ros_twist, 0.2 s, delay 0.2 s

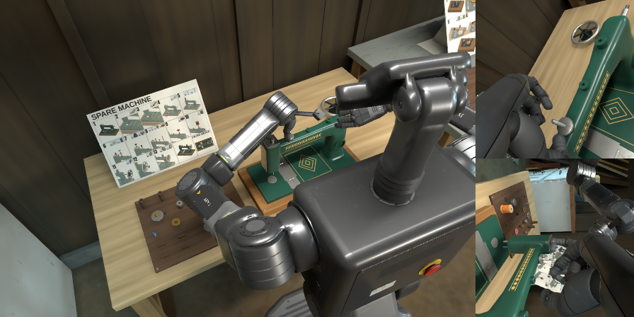R 400 -213 281, 66 32 -68, -27 94 18, 10, tips 15 29 124, 15 64 125, 6 43 75, -10 40 66, -22 39 59. L 472 -72 237, 3 -2 -100, -82 57 -3, 22, tips 16 -21 107, 17 -73 107, 6 -44 74, -10 -40 65, -22 -40 58. Base. Camera -245 318 1036, 64 -18 -75, -36 -93 -8

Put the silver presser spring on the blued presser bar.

right_twist: {linear: {x: 0.000, y: 0.000, z: 0.000}, angular: {x: 0.00, y: 0.00, z: 0.00}}
right_gripper: {position: 0.010}
right_thumb: {thumb_x: 0.000, thumb_y: 0.000, thumb_z: 0.000}
right_index: {index_x: 0.000, index_y: 0.000, index_z: 0.000}
right_middle: {middle_x: 0.000, middle_y: 0.000, middle_z: 0.000}
right_ring: {ring_x: 0.000, ring_y: 0.000, ring_z: 0.000}
right_little: {little_x: 0.000, little_y: 0.000, little_z: 0.000}
left_twist: {linear: {x: -0.009, y: 0.015, z: 0.068}, angular: {x: 0.00, y: 0.00, z: 0.00}}
left_gripper: {position: 0.022}
left_thumb: {thumb_x: 0.000, thumb_y: 0.000, thumb_z: 0.000}
left_index: {index_x: 0.000, index_y: 0.000, index_z: 0.000}
left_middle: {middle_x: 0.000, middle_y: 0.000, middle_z: 0.000}
left_ring: {ring_x: 0.000, ring_y: 0.000, ring_z: 0.000}
left_little: {little_x: 0.002, little_y: 0.005, little_z: 0.006}
cmd_vel: {linear: {x: 0.000, y: 0.000}, angular: {z: 0.00}}
